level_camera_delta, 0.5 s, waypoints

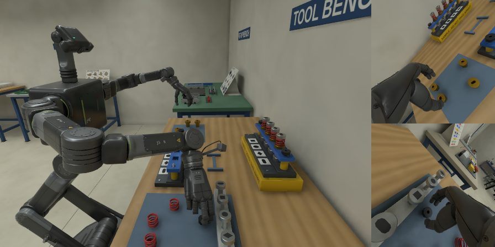R 36 473 490, -1 100 0, 19 0 -98, 43, tips 15 18 124, 24 76 125, 7 76 125, -10 40 66, -21 39 60. L -29 338 1277, 0 100 0, -93 0 37, 66, tips 15 -6 124, 24 -87 126, 6 -88 126, -10 -40 66, -21 -39 60. Base. Camera 1359, -1 35 94, 100 4 0

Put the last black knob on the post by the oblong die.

R499525499500500500499t500501500i500500500r500500499l500500500 L500500500500500500501t500501500i500500500m500500500l501500499 B500500500
